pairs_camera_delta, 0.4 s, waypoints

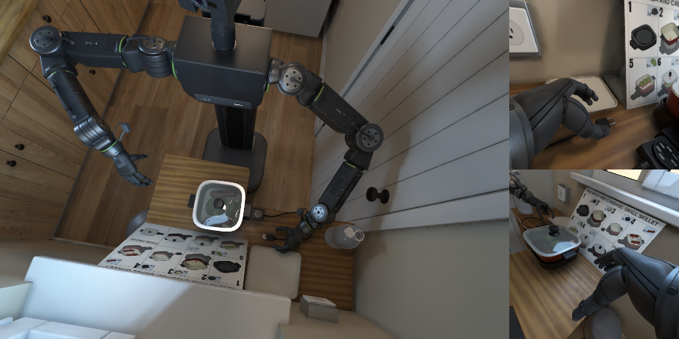R -374 -1 830, 35 17 92, 27 92 -27, 81, tips 13 -10 103, 18 89 104, 3 89 105, -10 90 102, -24 88 86. L 86 261 908, -74 10 66, 14 -94 30, 49, tips 13 -9 105, 20 -69 106, 5 -70 105, -8 -34 55, -18 -33 49. Base. Camera 1007, 6 -30 -95

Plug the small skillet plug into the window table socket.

R: position x=+0 y=+0 z=+0 thumb thumb_x=+0 thumb_y=+0 thumb_z=+0 middle middle_x=+0 middle_y=+0 middle_z=+0 little little_x=+1 little_y=-1 little_z=+0 | L: position x=-15 y=+10 z=+41 grip=-11 thumb thumb_x=+0 thumb_y=-6 thumb_z=+0 index index_x=+0 index_y=+6 index_z=+0 middle middle_x=+0 middle_y=+6 middle_z=+1 ring ring_x=+0 ring_y=+0 ring_z=+0 little little_x=+0 little_y=+0 little_z=-1 | base forward=+0 left=+0 turn_left=+0.0
